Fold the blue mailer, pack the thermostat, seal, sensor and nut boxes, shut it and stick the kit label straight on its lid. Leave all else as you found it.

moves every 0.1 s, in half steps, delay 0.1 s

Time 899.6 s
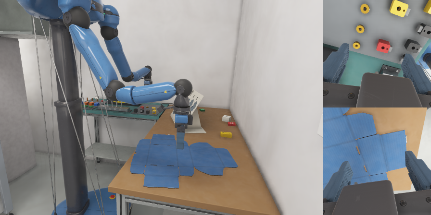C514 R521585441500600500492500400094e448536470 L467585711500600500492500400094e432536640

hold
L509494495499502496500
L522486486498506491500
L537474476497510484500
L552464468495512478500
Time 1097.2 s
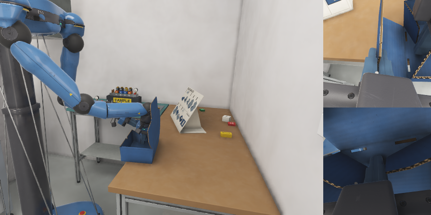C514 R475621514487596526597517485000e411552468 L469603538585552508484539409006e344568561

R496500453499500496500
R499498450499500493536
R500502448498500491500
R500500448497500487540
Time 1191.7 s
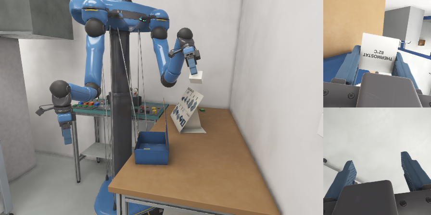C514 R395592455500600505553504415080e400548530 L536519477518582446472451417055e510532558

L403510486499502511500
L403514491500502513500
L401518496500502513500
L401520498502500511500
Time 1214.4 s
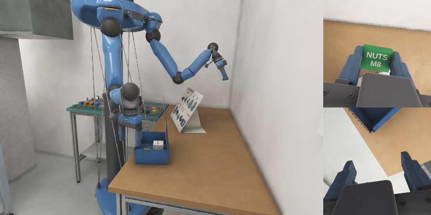C514 R467592452498600505586504449080e436548521 L614531598545588487472500404049e532535622

B495489506
B493485508
B492480511
B490477513
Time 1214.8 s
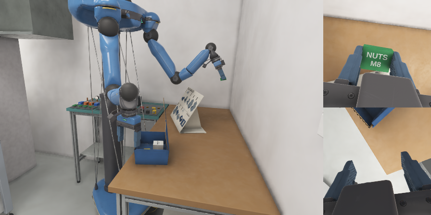C514 R465591449498600505587504451080e433548518 L609532599545588488474500403049e527535620

B489474514
B488471515
B487467518
B485464520
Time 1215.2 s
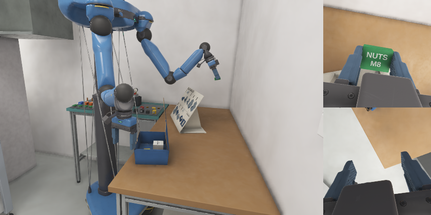C514 R461591442497600504589504455080e427548510 L599531598546588490478500402049e516535617

B485462521
B484459522
B483457523
B482455524
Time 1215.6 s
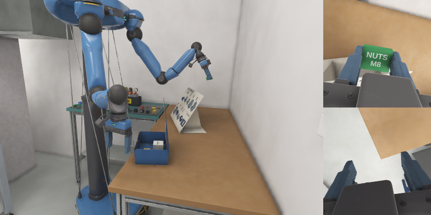C514 R457591433497600504592504461080e419548499 L583531598547588493485500401049e501535611

B481454525
B480452526
B481451527
B481450527
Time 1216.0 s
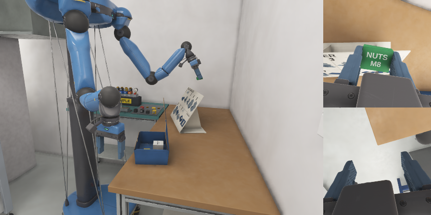C514 R452591421497600504595504468080e409548484 L565531595547588497493500400049e482535602

B480450527
B480450527
B480450527
B480451527
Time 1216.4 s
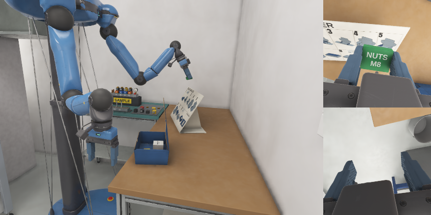C514 R448592408497600504597504476080e400548467 L547531591547588501501500400049e463535591

B481452526
B481453526
L500500500 B481454525
B482456524
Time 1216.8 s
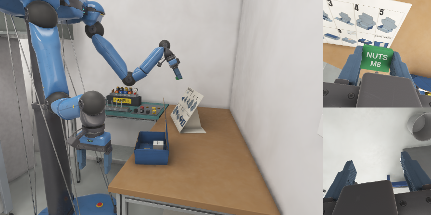C514 R446592395496600504599504484080e393548450 L529531586547588505509500400049e445535579

B483458522
B484460521
B485463520
B486466519
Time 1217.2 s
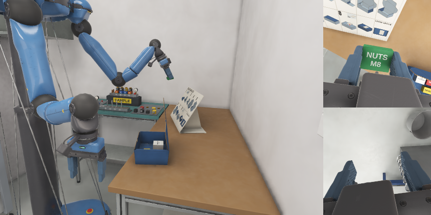C514 R444592384496600503600504491080e387548435 L514531579547588508516500401049e431535566

B487469517
B489472516
B490475514
B491479511
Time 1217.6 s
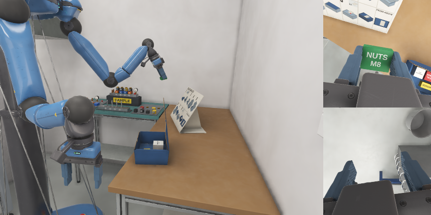C514 R444592376496600503600504496080e384548423 L503531575546588510521500402049e421535557

B493483509
B494486508
B496490506
B498494503
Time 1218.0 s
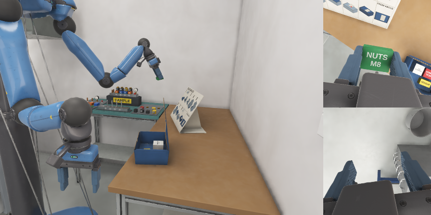C514 R444592371496600503600504499080e383548416 L497531572546588512524500403049e415535551

hold
hold
hold
hold
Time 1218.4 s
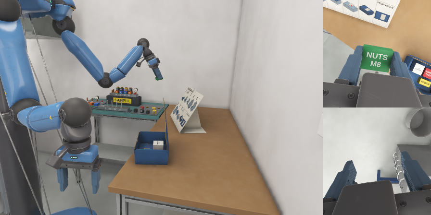C514 R444592371496600503600504499080e383548415 L497531572546588512524500403049e414535550

hold
hold
R499502498 L499500498
R500512500e500512500 L500510500e500512500
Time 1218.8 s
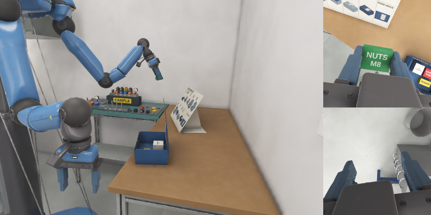C514 R444592371496600503600504499080e383548415 L497531572546588512524500403049e414535550

R500526500e500528500 L500528500e500528500
R501540502e500540500 L500542500e499540498
R500544500e500542500 L500544500e497544500
R500542500e500542500 L500540500e500542500
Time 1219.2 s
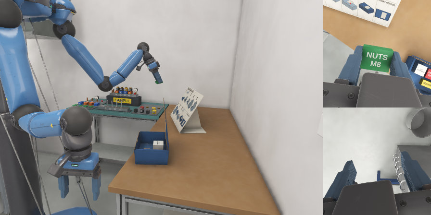C514 R444599371496600503600504499080e383553415 L497539572546588512524500403049e414540550

R499530498e500538500 L500530500e504534502
R500514500
R500502500
hold
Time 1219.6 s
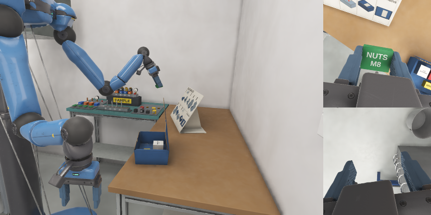C514 R444604371496600503600504499080e383560415 L497544572546588512524500403049e414547550

L497502500
hold
R500498500500500500503
R514488498494500500500 L499510490
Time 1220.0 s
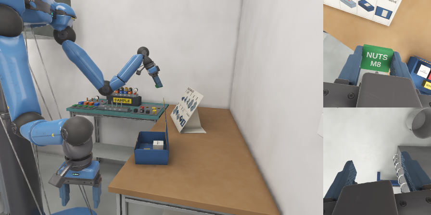C514 R444604371496600503600504499080e383560415 L497544572546588512524500403049e414547550

R533474495487502498494 L499522477500502503500
R552454500483504496500 L497532463498504504500
R565440508479504494489 L495538449497504505500
R574434515479504491500 L493542440497506505500
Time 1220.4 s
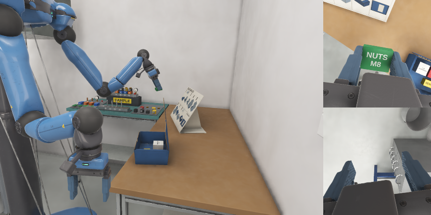C514 R453596371498600493600502497076e387559415 L497549565544589510523500403049e412549548

R575438523485504489496 L490542440497506505500
R574440534488502486500 L487540440498506507500
R575442541490502485496 L486536441500506506500
R576442548494502484500 L486536444498506504500
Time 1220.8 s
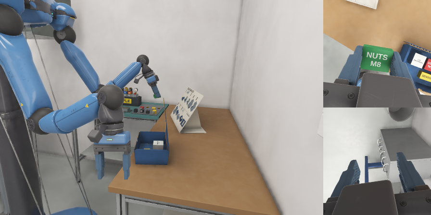C514 R469583377506598481600493495062e396556415 L494559552540591507518499402049e407552542

R574444552497502484497 L487536445498506504500
R572446556500502484500 L486538444497506505500
R571450561503502485500 L487536442498506504500
R563460567510500487500 L486534441498506504500
